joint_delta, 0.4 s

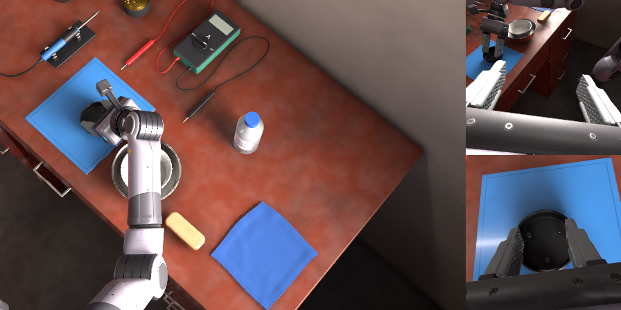R joints 28 17 -4 74 -128 74 -52, 581 -239 33, 45 54 -72, 77 -64 0, 56. L joints 44 29 -26 98 -76 90 -66, 425 88 255, -18 -87 -46, -92 31 -22, 94. Torso joints 380. Camera 40 -419 1238, 34 -9 -94, -6 -100 7

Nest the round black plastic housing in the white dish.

R499520513577504559551506 L499500500500500500499500
